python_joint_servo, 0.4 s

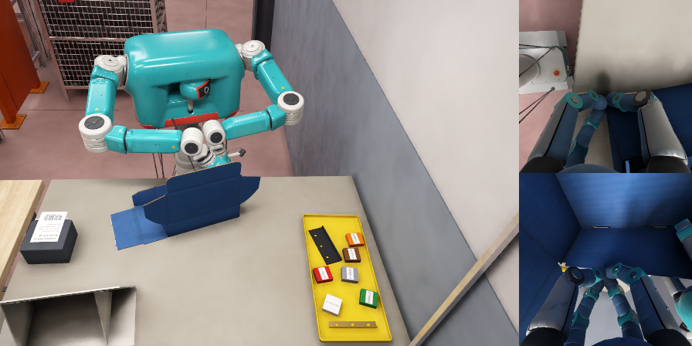R joints 81 32 -71 90 79 -56 -55, 514 39 95, 24 51 -83, -68 70 23, 0, tips 0 -7 122, 8 0 123, 0 4 124, -9 0 123. L joints 81 26 -78 101 -108 91 134, 415 44 16, 16 10 -98, 72 66 19, 4, tips 0 11 120, 6 0 118, 0 -7 118, -15 0 120. Torso joints 431. Base. Camera 1394 -240 1061, -66 29 -70, 34 94 7
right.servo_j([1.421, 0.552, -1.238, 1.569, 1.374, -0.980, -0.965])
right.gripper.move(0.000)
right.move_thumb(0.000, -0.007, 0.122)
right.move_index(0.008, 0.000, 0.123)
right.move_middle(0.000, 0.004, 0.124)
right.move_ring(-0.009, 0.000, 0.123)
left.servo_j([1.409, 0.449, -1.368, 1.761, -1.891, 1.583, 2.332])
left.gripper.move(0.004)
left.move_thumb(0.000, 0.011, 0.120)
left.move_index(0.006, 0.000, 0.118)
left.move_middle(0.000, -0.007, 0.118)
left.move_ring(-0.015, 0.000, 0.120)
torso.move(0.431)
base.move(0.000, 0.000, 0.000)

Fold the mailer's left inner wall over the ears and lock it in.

right.servo_j([1.423, 0.539, -1.239, 1.558, 1.370, -0.980, -0.962])
right.move_thumb(0.000, 0.000, 0.117)
right.move_index(-0.004, 0.000, 0.113)
right.move_middle(0.000, -0.012, 0.112)
right.move_ring(0.002, 0.000, 0.114)
left.servo_j([1.404, 0.446, -1.373, 1.755, -1.893, 1.581, 2.329])
left.gripper.move(0.000)
left.move_thumb(0.001, 0.002, 0.115)
left.move_index(-0.001, 0.000, 0.114)
left.move_middle(0.000, 0.000, 0.115)
left.move_ring(-0.009, 0.007, 0.118)
